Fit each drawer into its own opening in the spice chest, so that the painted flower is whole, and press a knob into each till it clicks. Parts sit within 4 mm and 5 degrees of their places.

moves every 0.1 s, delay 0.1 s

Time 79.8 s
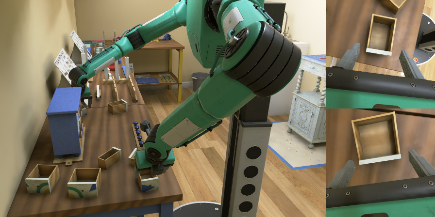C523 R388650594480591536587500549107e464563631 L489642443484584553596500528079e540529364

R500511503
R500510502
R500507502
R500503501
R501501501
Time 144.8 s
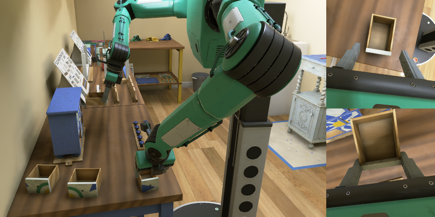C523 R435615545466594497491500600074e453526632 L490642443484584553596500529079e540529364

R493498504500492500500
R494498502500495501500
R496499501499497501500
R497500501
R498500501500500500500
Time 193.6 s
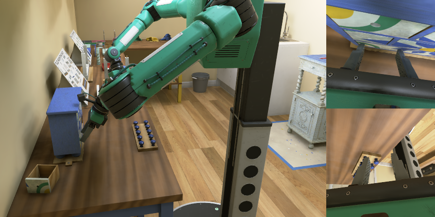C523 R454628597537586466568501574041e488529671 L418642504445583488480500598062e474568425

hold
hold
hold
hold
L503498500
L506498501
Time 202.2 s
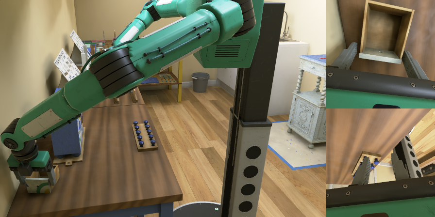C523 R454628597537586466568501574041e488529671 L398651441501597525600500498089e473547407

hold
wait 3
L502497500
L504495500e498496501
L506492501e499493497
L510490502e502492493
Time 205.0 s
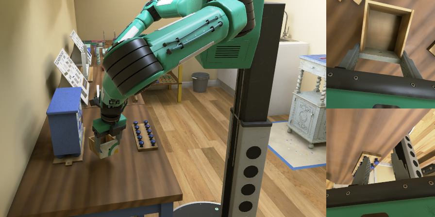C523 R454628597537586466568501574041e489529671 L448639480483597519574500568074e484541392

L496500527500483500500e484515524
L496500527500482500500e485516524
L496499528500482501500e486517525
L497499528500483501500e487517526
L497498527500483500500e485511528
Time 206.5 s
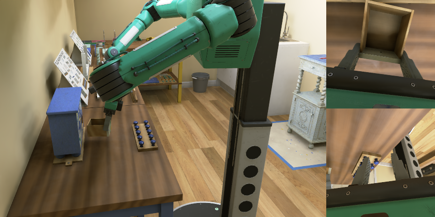C523 R454629597537586466568501574041e488529671 L439640526474597498494500600074e465561438

L491499522500493500500
L493499518500494500500
L494499513500495500500
L496499509501496501500
L497499506
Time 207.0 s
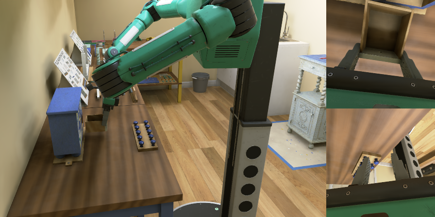C523 R454629597537586466568501574041e488529671 L433640538476597495481500598074e463564451

L499499503500499500500
hold
hold
hold
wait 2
L501499498
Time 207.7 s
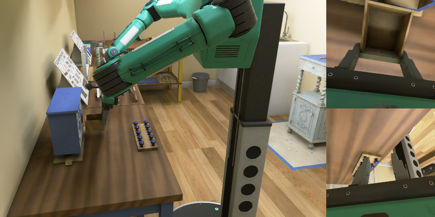C523 R454628597537586466568501574041e488529671 L432640540476597495479500598074e463564454

hold
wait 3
L501498500
L500498502
L499498503
L499499504
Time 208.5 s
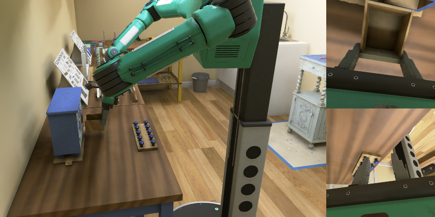C523 R454628597537586466568501574041e488529671 L432640540476597495479500598074e463564454

L499499504
L499499504
L499498504
L499498504
L499499504
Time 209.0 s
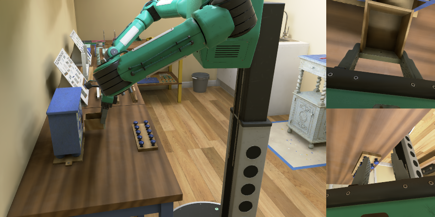C523 R454629597537586466568501574041e488529671 L431640543476597495479500598074e463564457

L499499504
L499499504
L498499502500500501500
L497499501
L496499499
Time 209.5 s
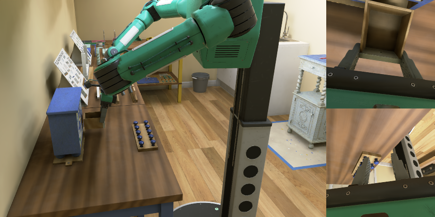C523 R454629597537586466568501574041e488529671 L430640545475597495479500598074e463564459

L496499498
L496499497
L496499497
L496498498
L494498497
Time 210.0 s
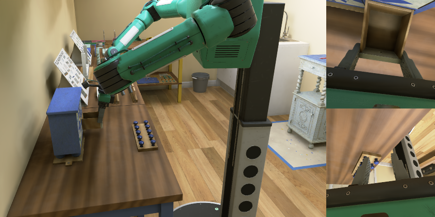C523 R454628597537586466568501574041e488529671 L427640545475597495479500598074e463564460

L495498497
L496499497
L496499497
L496499497
L496499497
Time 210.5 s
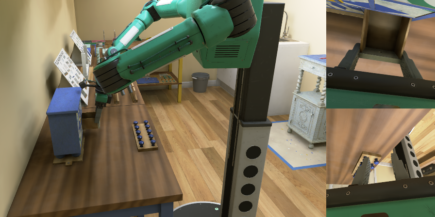C523 R454629597537586466568501574041e488529671 L424640544475597495480500598074e462563460

L496499497
L496499497
L496499497
L496499498
L495499498
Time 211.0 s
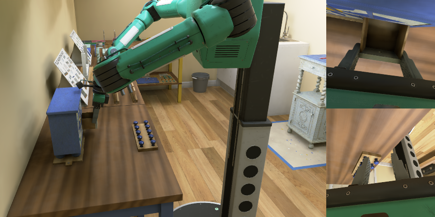C523 R454629597537586466568501574041e488529671 L421640543475597495480500598074e462563460

L496498498
L496498497
L496499497
L495499497
L496500497
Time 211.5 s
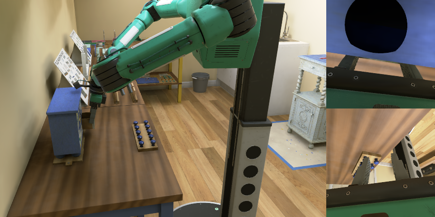C523 R454629597537586466568501574041e488529671 L418640543475597495479500598074e462562460

L496500497
L496499497
L496499496
L496499496
L495498496
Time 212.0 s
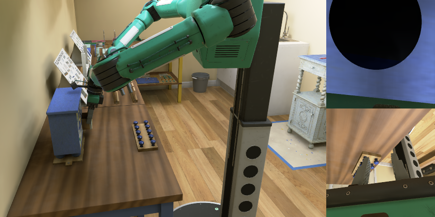C523 R454629597537586466568501574041e488529671 L415640542475597495479500598074e462562461

L495498497
L497499497
L499499497
hold
hold
L501499499
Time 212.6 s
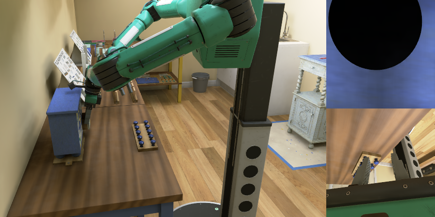C523 R454628597537586466568501574041e488529671 L413640542475597495479500598074e461562461

hold
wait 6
L501499499500500500514
L501499499500500500508
hold
hold
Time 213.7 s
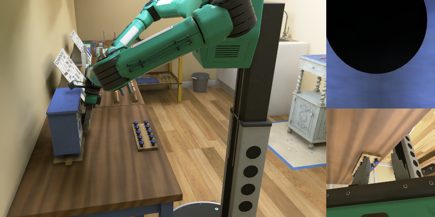C523 R454628597537586466568501574041e488529671 L413640542475597495479500598082e461562462

L502499500500500501500
L504499500500500503500
L506499499499500507500
L509500499498500511500
L511501501497500513500
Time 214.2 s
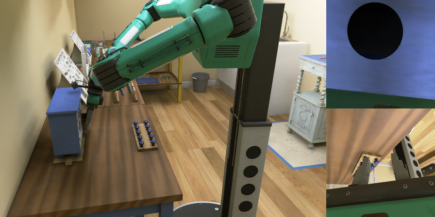C523 R454629597537586466568501574041e488529671 L414640542468594493479500598082e462562461

L512502501496500514500
L511502501496500514500
L509501501498500511500
L506500501499500508500
hold
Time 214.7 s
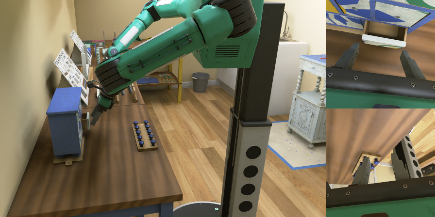C523 R454628597537586466568501574041e488529671 L419642543447584489479500598082e463564462

hold
L501499499500499500464
hold
hold
hold
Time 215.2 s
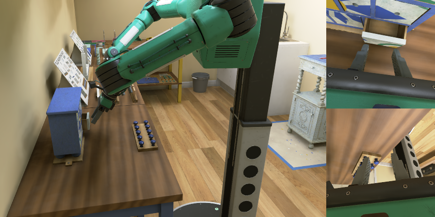C523 R454629597537586466568501574041e488529671 L420642543446583488479500598046e463565463

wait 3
L500499499
L499499498
L497498498
L496498498
L497499499
L497499499
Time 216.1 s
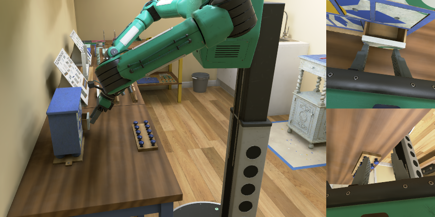C523 R454628597537586466568501574041e488529671 L419642543446583488478500598046e463565462

L496498498
L496498498
L496499498
L496500498
L496499498
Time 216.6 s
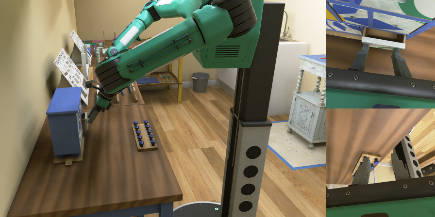C523 R454628597537586466568501574041e488529671 L416641542446583488479500598046e463564462

L496499498
L496499498
L497499498
L497499498
L496499498
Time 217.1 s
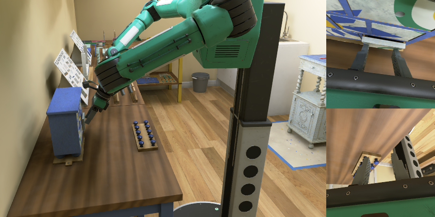C523 R454628597537586466568501574041e488529671 L413641542446583488479500598046e462564463

L496499498
L496499498
L496499498
L496499498
L497499498
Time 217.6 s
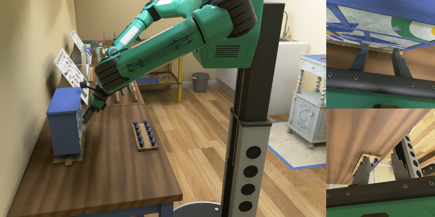C523 R454628597537586466568501574041e488529671 L410641541446583488479500598046e462563463

L501499499
hold
hold
hold
hold
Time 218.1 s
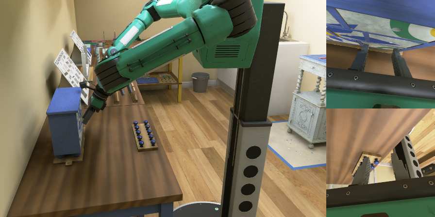C523 R454629597537586466568501574041e488529671 L410642541446583488479500598046e462563463

hold
L503499499
L506498499
L511498500
L514498501
L517497501500501500500
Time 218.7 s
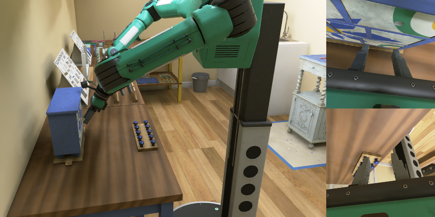C523 R454629597537586466568501574041e488529671 L412641541446583488478500598046e462564462

L520495499500502500500
L523494493500504499500
L524493487500505498500
L524490481500506498500
L523488477500508497500
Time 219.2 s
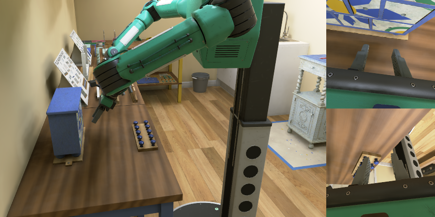C523 R454629597537586466568501574041e488529671 L423639539446584491484500599046e463564456

L522487472499510497500e499485463
L521487468499511497500e501482460
L521487465500512496500e504482457
L521487464500512496500e507481455
L522488464500512496500e509481456
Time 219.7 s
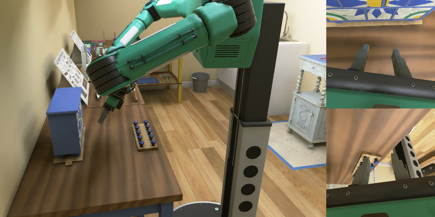C523 R454628597537586466568501574041e488529671 L434632524450587501503501600046e463556435

L522488464500512496500e512480457
L521489463500511497500e515481457
L519490462500511498500e518480458
L519490461499511498500e521480458
L519490461499510498500e524479459
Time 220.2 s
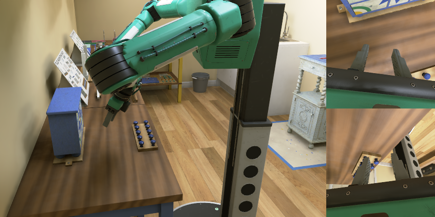C523 R454629597537586466568501574041e489529671 L445626504456589511525500597046e470546411

L520491461500510499500e528479460
L520492461500510499500e532479460
L520493461500510499500e534480463
L519492461500510500500e537479464
L519493461500509500500e545485464
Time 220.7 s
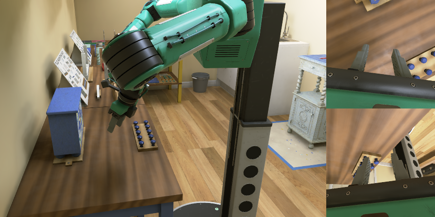C523 R454628597537586466568501574041e488529671 L455622483461590518543500590046e487535388

L519493460500509499500e552489466
L519494460500510499500e556490468
L519494461500510500500e557490473
L518493464499509500500
L516494468499508500500
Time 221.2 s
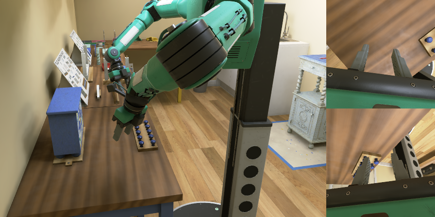C523 R454629597537586466568500574041e489529671 L464619464465590525557500582046e515528370

L513495474500507500500
L510495479500505499500e532496493
L507496485500503499500
L505498490500502500500
L502499495
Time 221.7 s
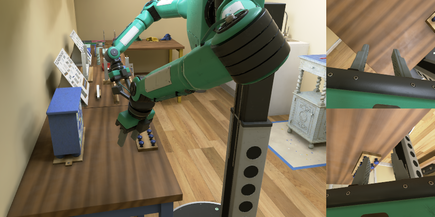C523 R454628597537586466568500574041e488529671 L471616448469591529567500574046e536524364

hold
L501499500
hold
hold
R502500496
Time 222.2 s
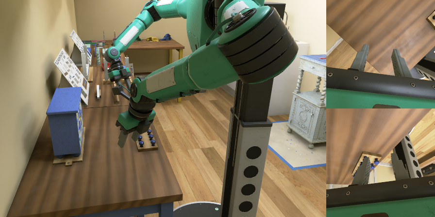C523 R454628597537586466568500574041e488529671 L471615447469590529568500573046e538523364

R503501492500500500503
R505503487499499499500
R506504482499498499495
R507505475499498499500 L501500500500501500500
R508506469499498499500e480507483
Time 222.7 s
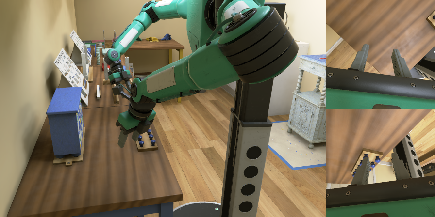C523 R456630590539586466566500575039e486531669 L471615447469590529568500573046e538523364

R510507464499498498500e478508480
R511508462498498498500e477511478
R511510464498498498500
R510510467498498498500
R509511472499499499503
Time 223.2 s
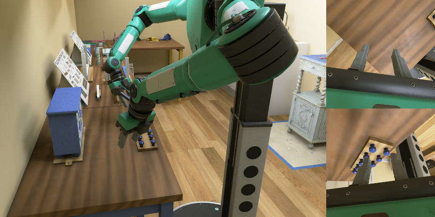C523 R461635570543583465563500578039e475536659 L471616447469591529569500573046e538523364

R508514478499499499500
R507514484499499499496
R507513489
R507511494e495505491
R505508497e497503494
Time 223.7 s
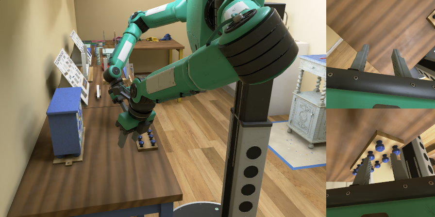C523 R464642561546582465562500579038e469544651 L471616446469590529569500573046e538523364

R503505498
R502504499
hold
hold
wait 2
R502501500
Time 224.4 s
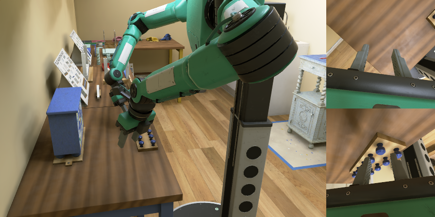C523 R465645559545582465562500579038e468545649 L471616447469590529569500573046e537523364

R503503500
R504505499
R506507498
R506509498
R506510498
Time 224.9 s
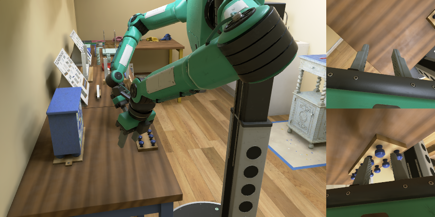C523 R467648559545582465562500579038e468547648 L471616447469590529569500573046e537523364

R505510498
R504508499
R502505499
R502504500
hold
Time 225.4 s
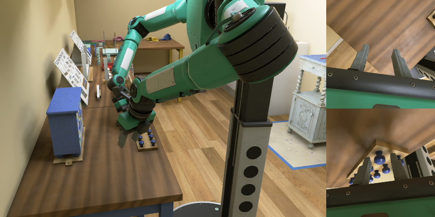C523 R468652557545582465562500579038e468550646 L471616447469590529569500573046e537523364

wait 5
R500499501
hold
hold
hold
R501499501500500500472
hold
hold
R501500500
hold
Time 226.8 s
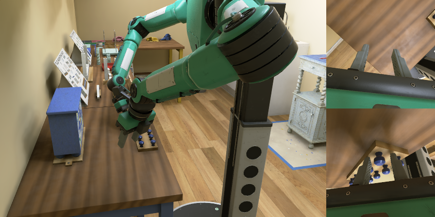C523 R468653558545582465562500579038e468550646 L471616447469590529569500573046e537523364

hold
hold
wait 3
R501498501
R501497501
R501494501
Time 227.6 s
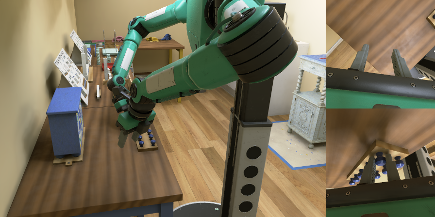C523 R468653558545582465562500579020e468550646 L471616446469590529569500573046e537523364

R501492501e497493500
R501490500
R501488500
R501487501
R501487500
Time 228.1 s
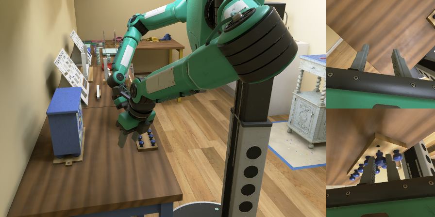C523 R468648558545582465562500579020e468547647 L471616446469590529569500573046e537523364

R501490500
R501493501
hold
hold
hold
